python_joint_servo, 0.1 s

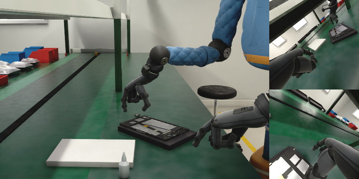R joints 1 8 12 94 -21 -82 70, 392 -446 58, 2 10 -99, 17 -98 -9, 40, tips 17 10 116, 27 90 126, 6 44 75, -13 40 67. L joints 54 10 -78 44 105 -32 -62, 563 5 85, 7 -17 -98, -40 90 -19, 0, tips 35 -77 95, 30 -110 120, 6 -40 65, -13 -37 59. Torso joints 495. Camera 1127 300 380, -68 -70 -23, -71 70 -1
right.servo_j([0.024, 0.147, 0.205, 1.640, -0.358, -1.434, 1.227])
right.gripper.move(0.040)
right.move_thumb(0.017, 0.010, 0.116)
right.move_index(0.027, 0.090, 0.126)
right.move_middle(0.006, 0.044, 0.075)
right.move_ring(-0.013, 0.040, 0.067)
left.servo_j([0.938, 0.169, -1.354, 0.760, 1.829, -0.552, -1.079])
left.gripper.move(0.000)
left.move_thumb(0.035, -0.077, 0.095)
left.move_index(0.030, -0.110, 0.120)
left.move_middle(0.006, -0.040, 0.065)
left.move_ring(-0.013, -0.037, 0.059)
torso.move(0.495)

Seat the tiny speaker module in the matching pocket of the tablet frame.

right.servo_j([-0.114, 0.262, 0.183, 1.706, -0.262, -1.338, 1.178])
right.gripper.move(0.027)
right.move_thumb(0.017, 0.020, 0.108)
right.move_index(0.027, 0.081, 0.113)
right.move_middle(0.006, 0.044, 0.076)
left.servo_j([0.938, 0.168, -1.354, 0.758, 1.829, -0.553, -1.081])
left.move_thumb(0.035, -0.077, 0.094)
